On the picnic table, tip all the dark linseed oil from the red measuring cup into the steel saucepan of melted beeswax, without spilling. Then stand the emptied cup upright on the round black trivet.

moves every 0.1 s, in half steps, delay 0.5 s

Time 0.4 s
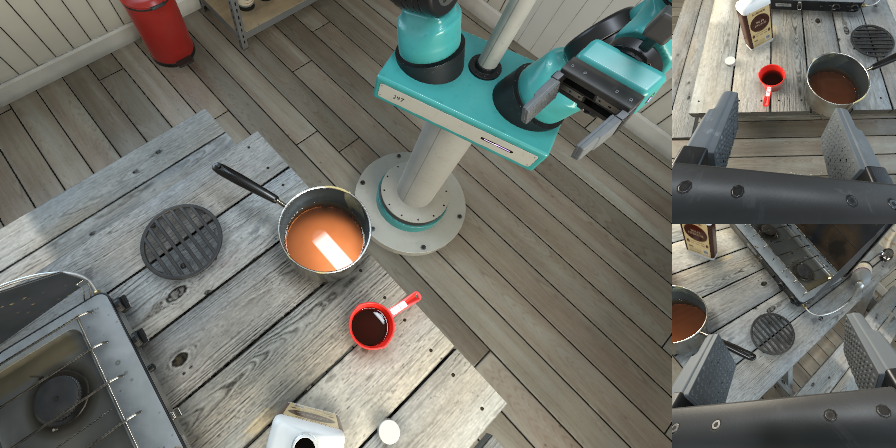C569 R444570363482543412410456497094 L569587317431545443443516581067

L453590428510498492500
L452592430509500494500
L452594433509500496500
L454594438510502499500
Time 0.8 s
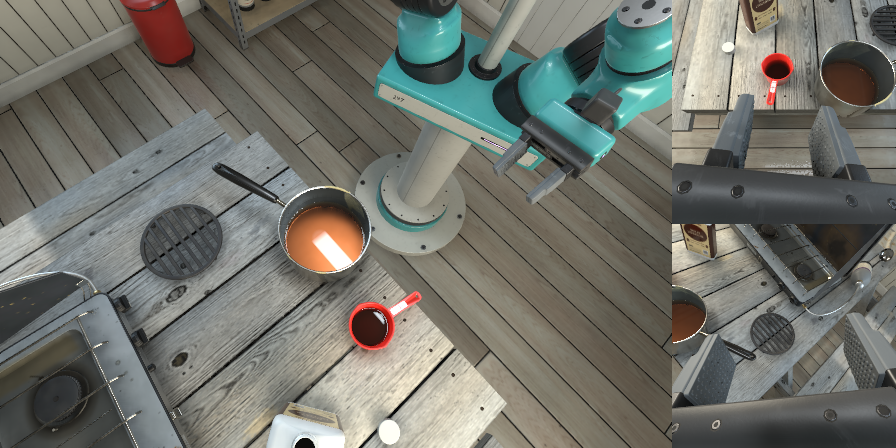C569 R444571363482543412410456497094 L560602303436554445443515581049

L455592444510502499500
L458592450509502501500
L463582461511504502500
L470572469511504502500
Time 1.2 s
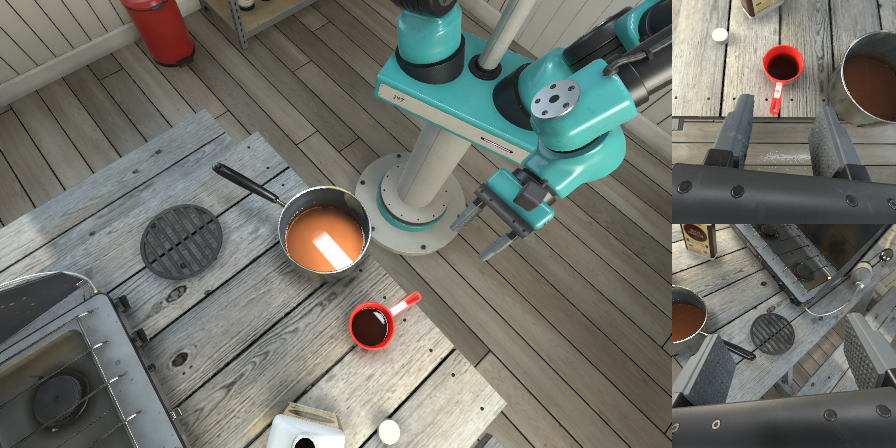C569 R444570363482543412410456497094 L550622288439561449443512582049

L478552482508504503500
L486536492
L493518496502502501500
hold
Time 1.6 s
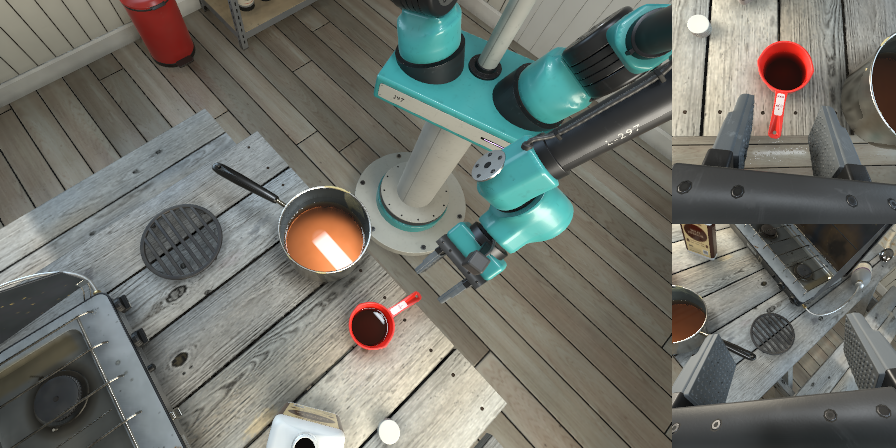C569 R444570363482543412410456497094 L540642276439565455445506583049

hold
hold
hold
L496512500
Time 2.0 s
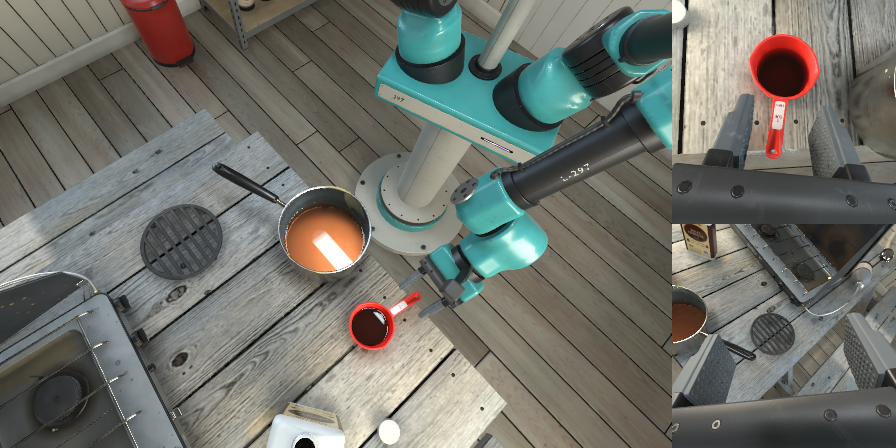C569 R444571363482543412410456497094 L536652273437566460447501585049

L492526497
L492546495
L490562494
L492568495
L495566497
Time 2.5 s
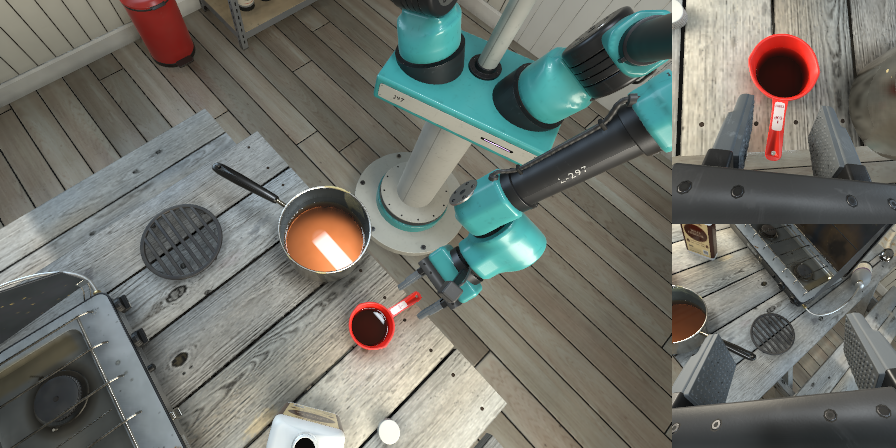C569 R444570363482543412410456497094 L536652273437566461448500585049

L498550499
L499534502
L500520500
L500514500
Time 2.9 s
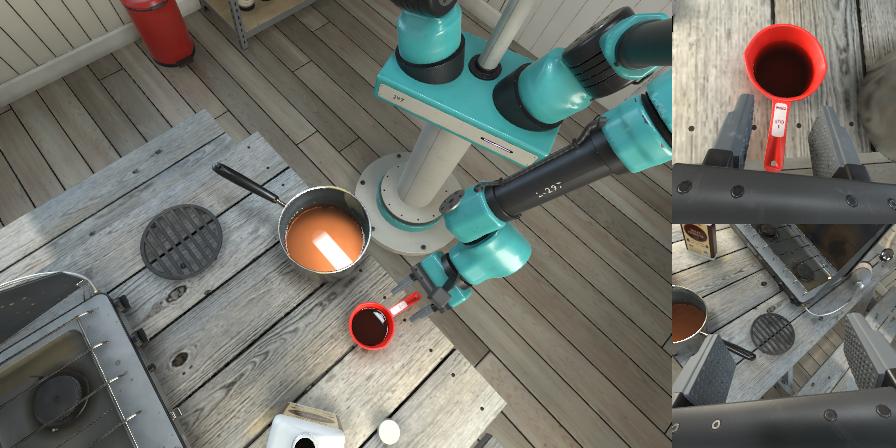C569 R444570363482543412410456497094 L534662272437567461448500585049

hold
hold
hold
L500500500502500501460
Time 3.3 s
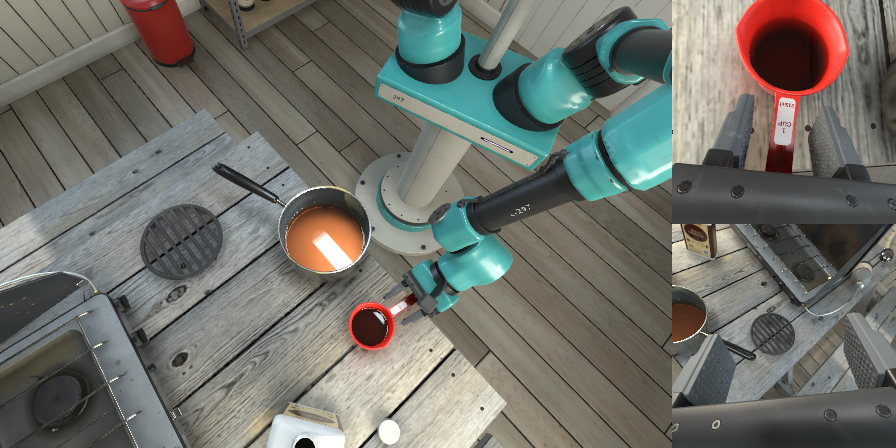C569 R444570363482543412410456497094 L533673271436566461448501585049

L500500500502500501460
L500500500500500500460
L500500500500498500461
hold
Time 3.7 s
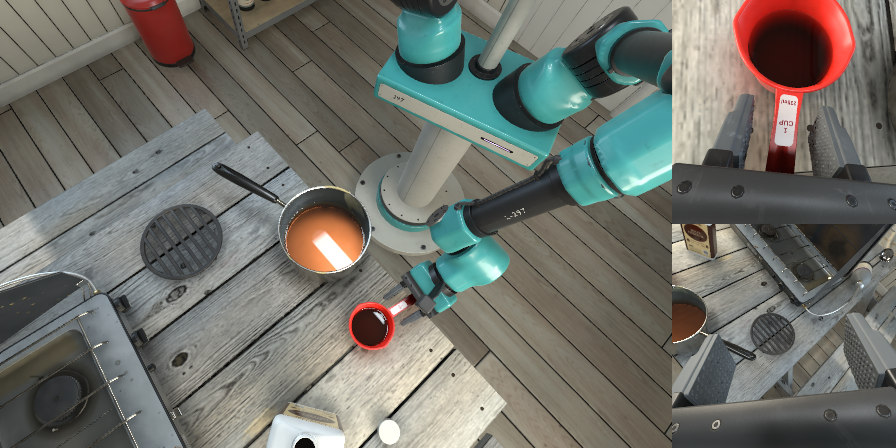C569 R444570363482543412410456497094 L533675271437566460448501585049

hold
hold
hold
L500496500
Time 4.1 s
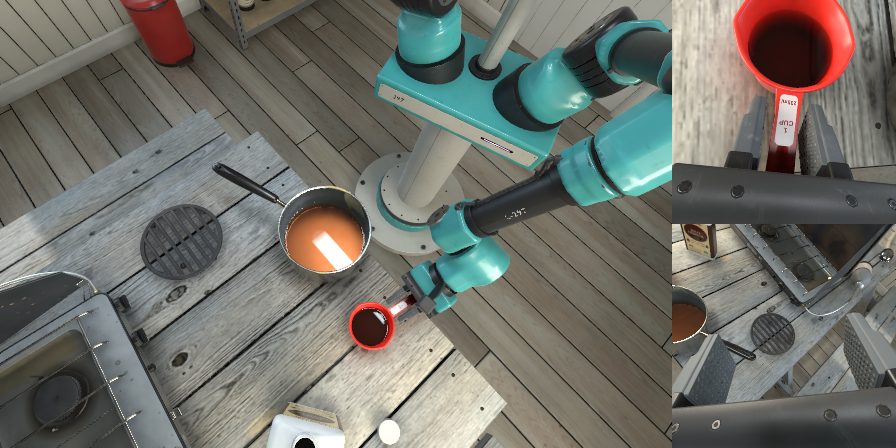C569 R444570363482543412410456497094 L533675271436566461447500585026

L500488500
L500474500
L500460500
L500446500499502502500
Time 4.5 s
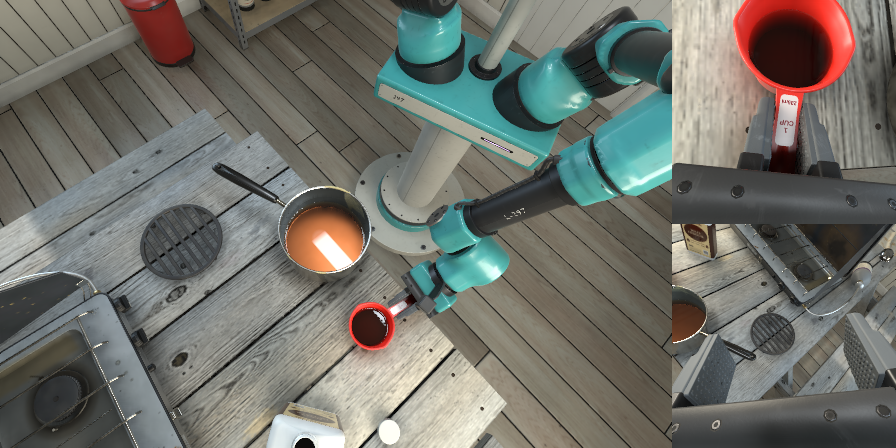C569 R444570363482543412410456497094 L533675271437566460447500585019

L499436502
L498422503500504500500
L497414505500504500500
L493410515497508501500
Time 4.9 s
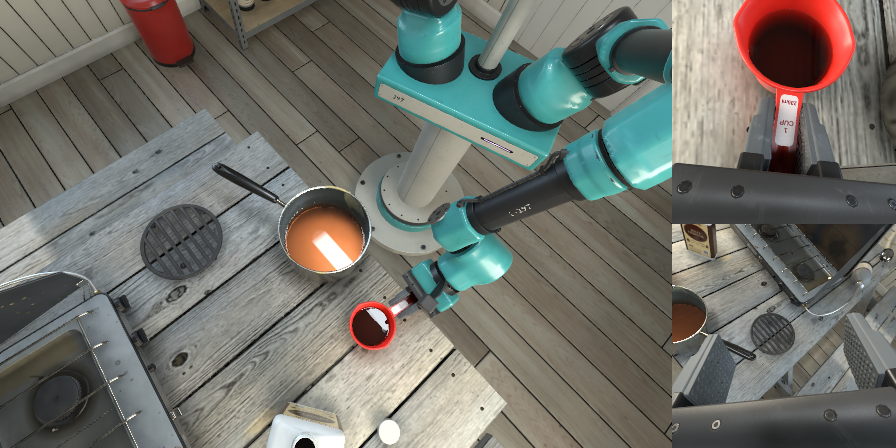C569 R444570363482543412410456497094 L533671271437567461447500585019

L485416531497510501500
L474432550500510500500
L463460567502510501500
L459482578500508500500
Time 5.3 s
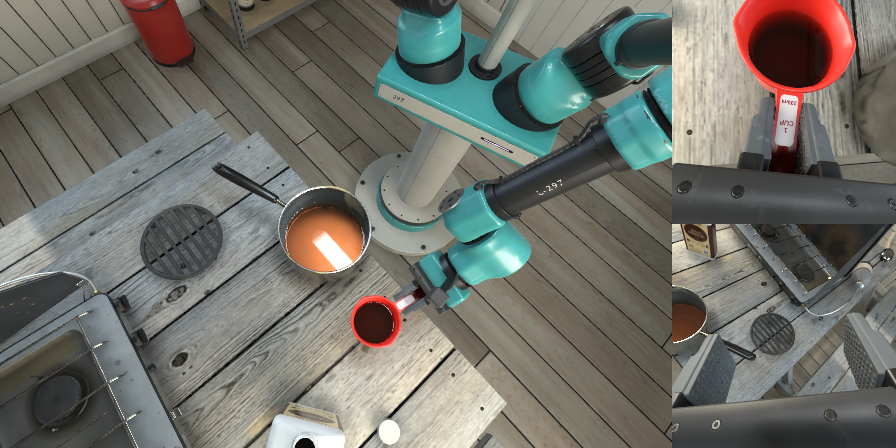C569 R444570363482543412410456497094 L533656272436567462449500586019

L458498580499506502500
L461504567
L468508555
L474506542
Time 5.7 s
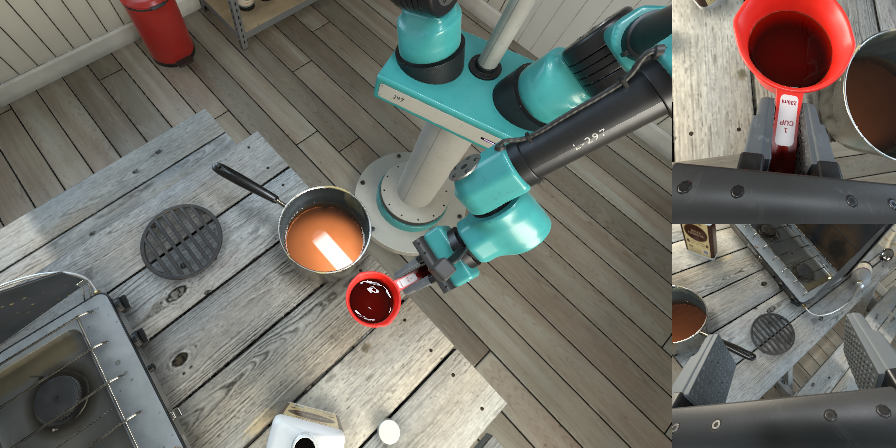C569 R444570363482543412410456497094 L529640280434566466455500589019

L482502529
L489500517
hold
L499500502
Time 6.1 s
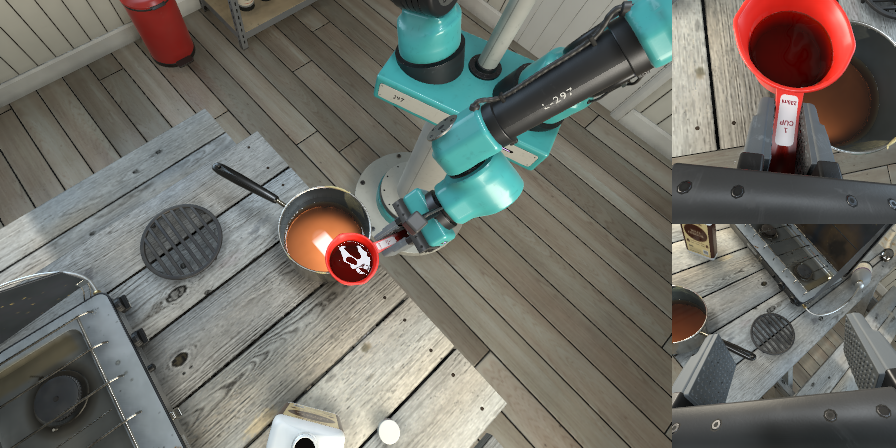C569 R444570363482543412410456497094 L521640296432566468458500591019

hold
hold
hold
L498498499497500498500
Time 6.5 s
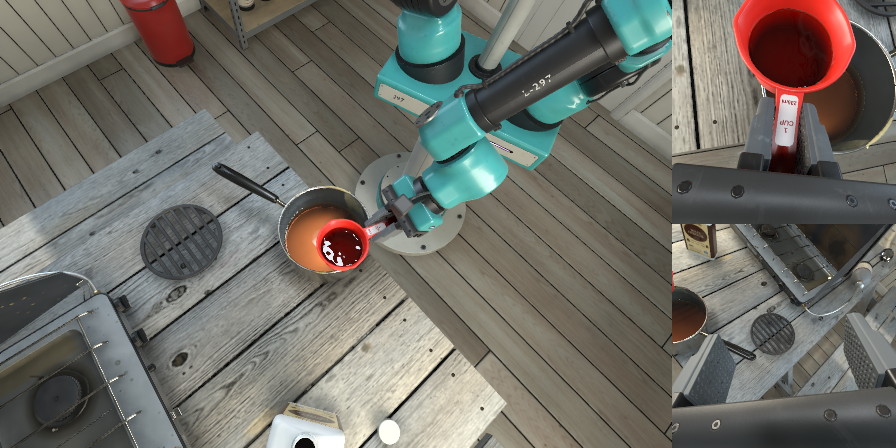C569 R444570363482543412410456497094 L518641302432566468458500591019

L499496497493500496500
L501492498485502493500
L501490498479502489500
L499490497473500486500
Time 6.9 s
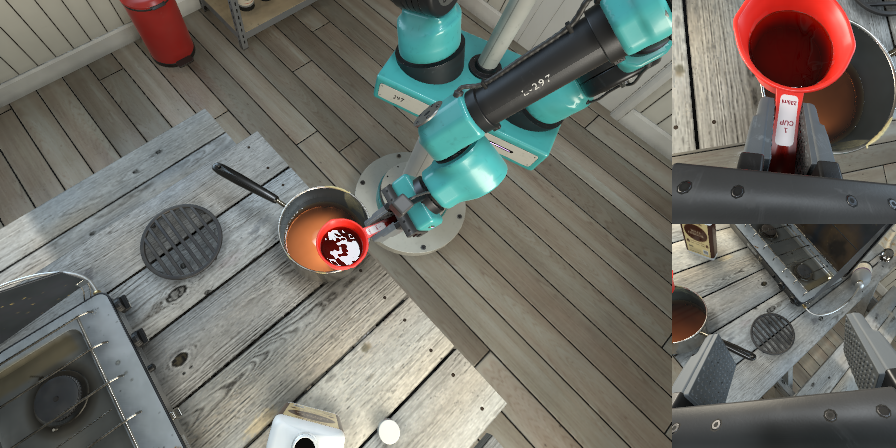C569 R444570363482543412410456497094 L518641302432566468458500591019

L500490496469500485500
L501490498470502484500
L500492500470502484500
L498492499471500487500
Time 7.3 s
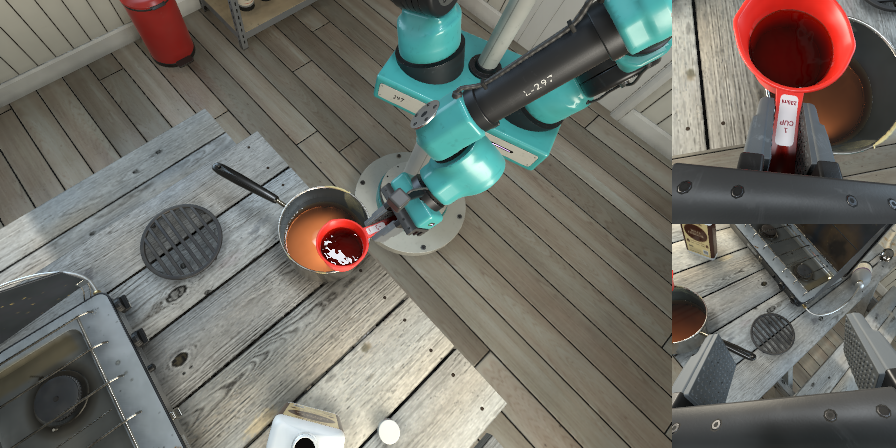C569 R444570363482543412410456497094 L518640302435566463459509591019

L497494501471500487500
L497494501473502486500
L498494503473502486500
L499496502471500487500
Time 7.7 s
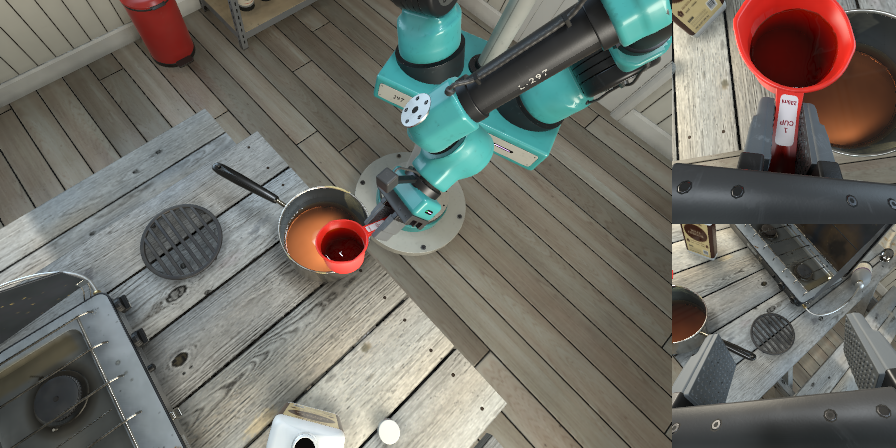C569 R444570363482543412410456497094 L518638301443564449461534586019

L496496502471502487500
L495496504473502486500
L497498505473502486500
L496498507471502487500
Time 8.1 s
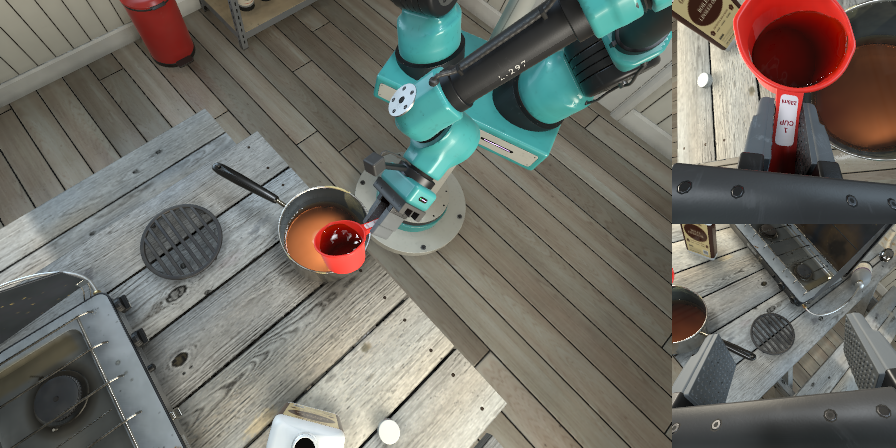C569 R444570363482543412410456497094 L518637301449558437467555577019

L496498507471500487500
L494500506473500486500
L494498506473502486500
L495498508471502487500
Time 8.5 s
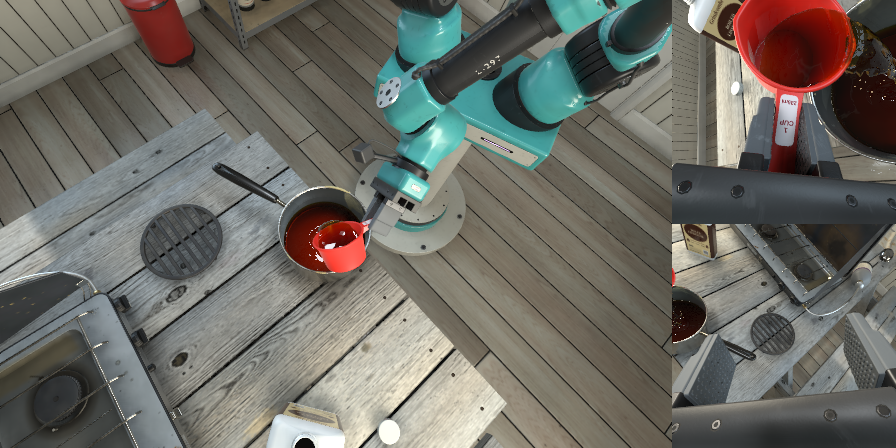C569 R444570363482543412410456497094 L517636302454549426475573564019

L495498508471502487500
L495500508472502485500
L494500510472502485500
L494500510471502487500
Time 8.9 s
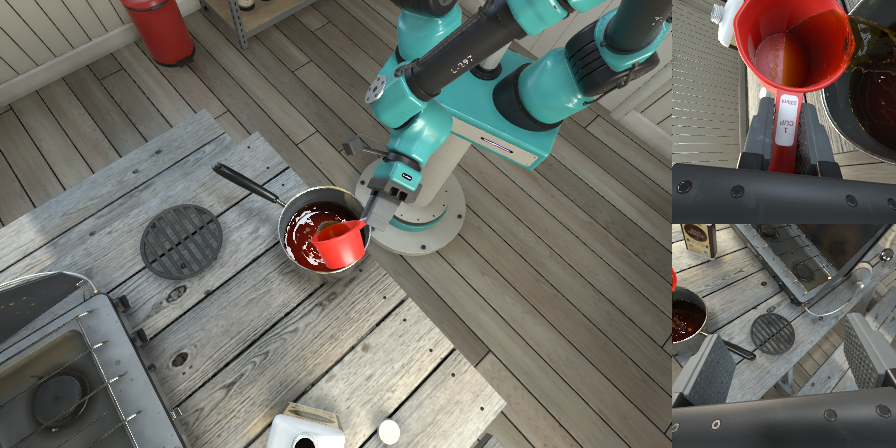C569 R444570363482543412410456497094 L516636303458537417484587547019

L494498510472502488500
L494496510472504488500
L494498510472502488500
L494498510474502489500
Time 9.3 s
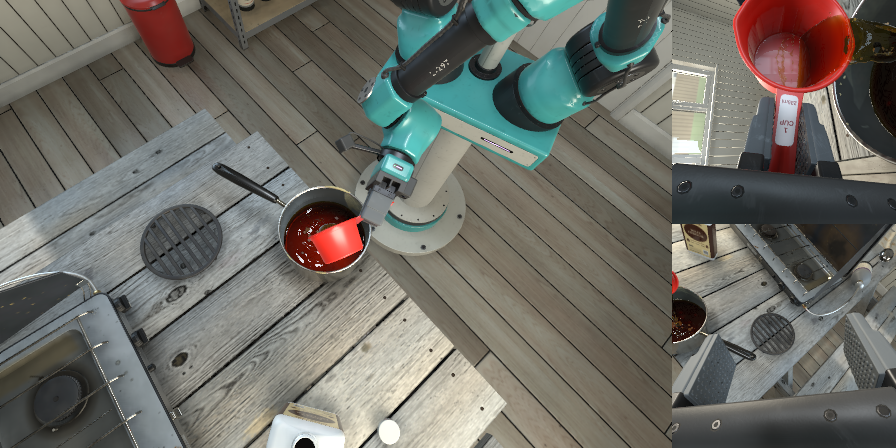C569 R444570363482543412410456497094 L515636305460523411494596527019

L494498510477502488500
L497498508480502490500
L496500507484502492500
L497498505485500493500
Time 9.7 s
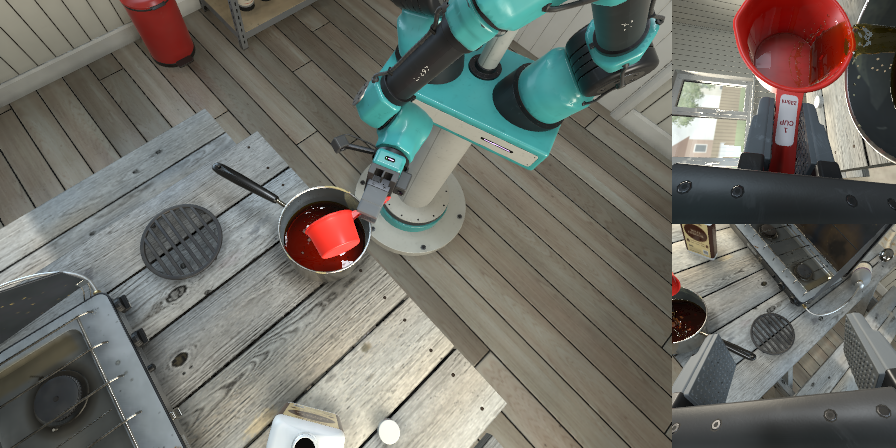C569 R444570363482543412410456497094 L514635307460508409504600507019

L497498505485500493500
L496500507485502493500
L497500508487502494500
L499500506487500494500
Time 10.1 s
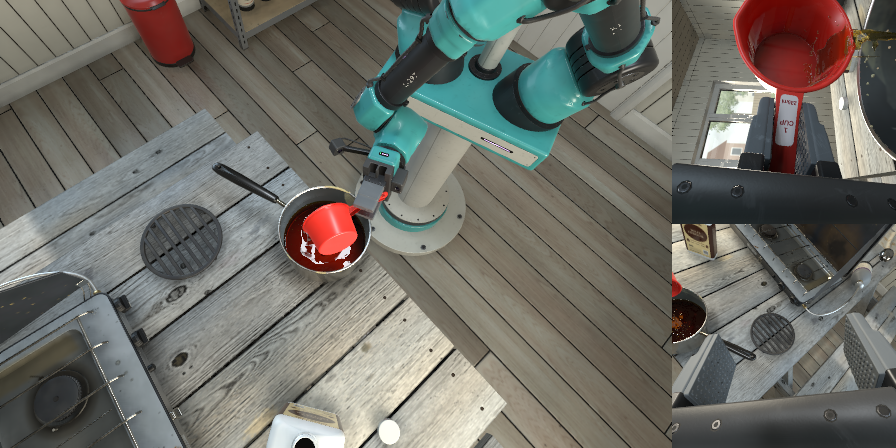C569 R444570363482543412410456497094 L513635309459496409512599490019

L498500503489500495500
L498500503492502495500
L499500502495502497500
L499500502
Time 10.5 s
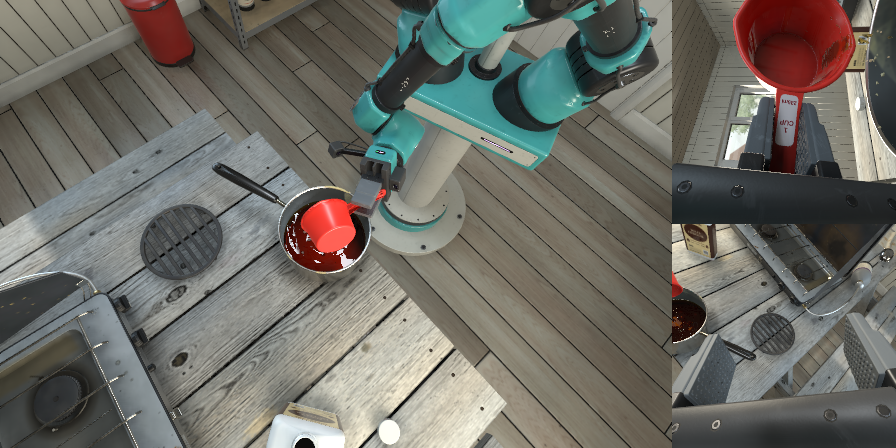C569 R444570363482543412410456497094 L512635311458488410517596480019

hold
hold
hold
hold
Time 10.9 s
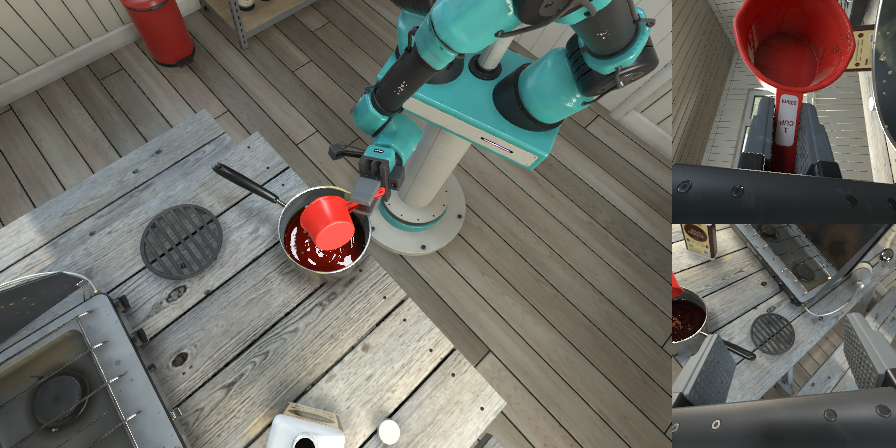C569 R444570363482543412410456497094 L512634312457484411521594473019

L502500497505498503500
L504500493515498507500
L505500489525498513500
L507500485533496516500
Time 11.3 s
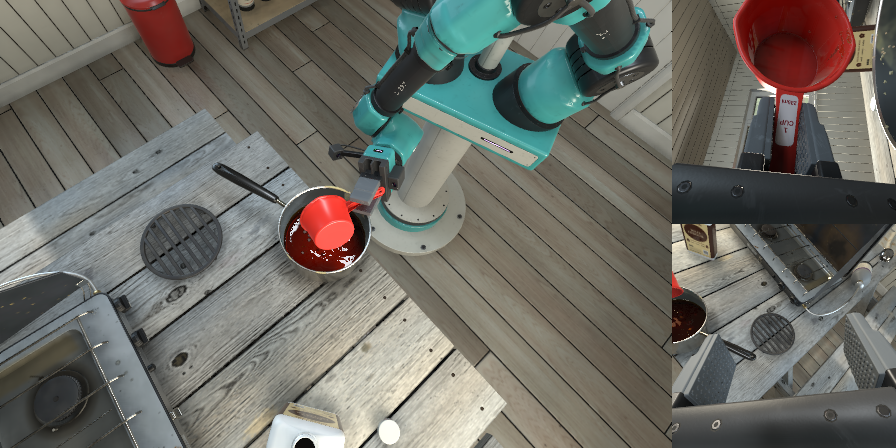C569 R444570363482543412410456497094 L512634312457483411521594472019

L508498484542494519500
L506498483549494523500
L497496482550494526500
L484494483550492526500
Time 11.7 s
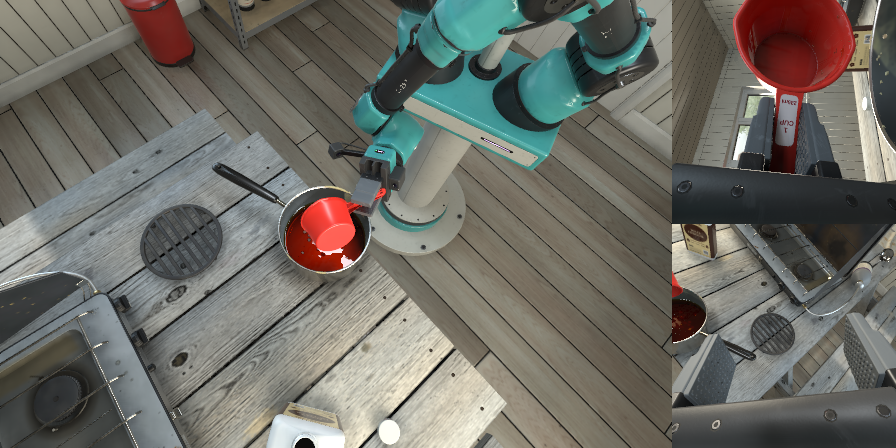C569 R444570363482543412410456497094 L512634311458488410517596479019

L468494487550492526500
L452492489551492527500
L438496494550494529500
L426500498549494531500
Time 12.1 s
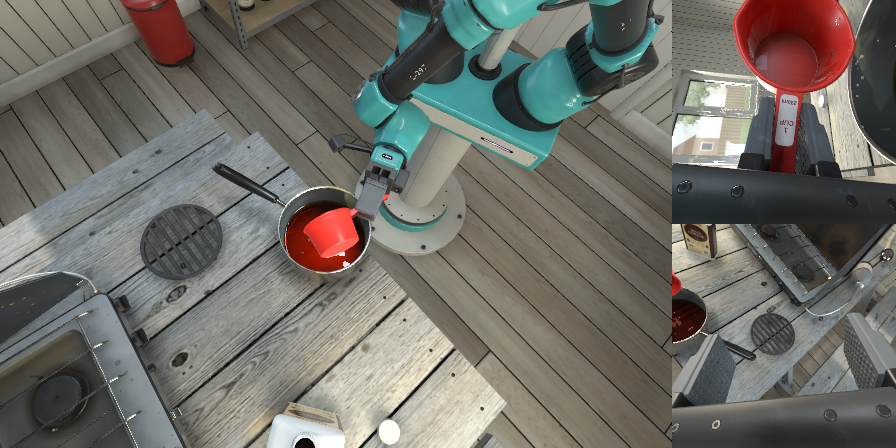C569 R444570363482543411410456497094 L513634307462512408502599512019

L412504502548496530500
L401506504549496531500
L390512507550500529500
L380514510549502531500
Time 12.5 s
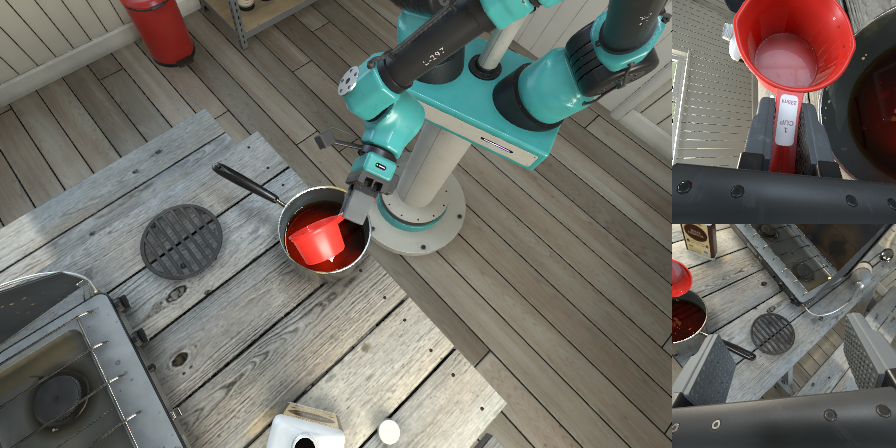C569 R444570363482543412410456497094 L505633305462538415481586547019

L375520512549506531500
L375524512546508529500
L392526511539510524500
L407526510532510520500
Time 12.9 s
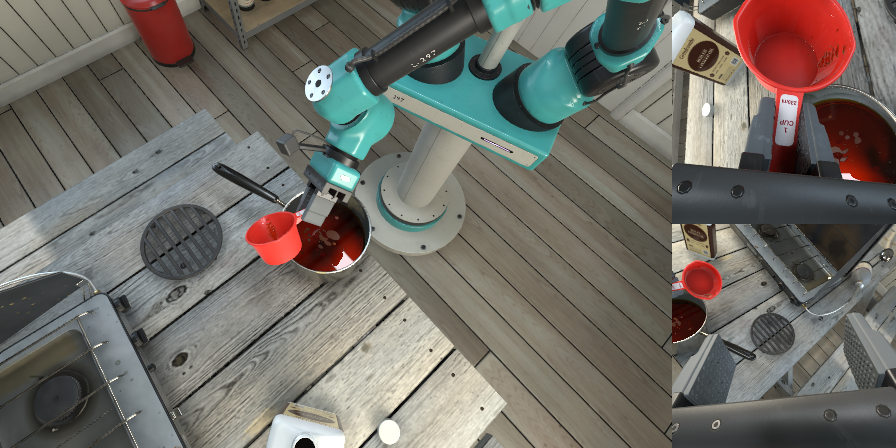C569 R444570363482543412410456497094 L485634306455557432462557573019

L416530507524510515500
L417538505515512510500
L418554503508512505500
L422570504503512502500
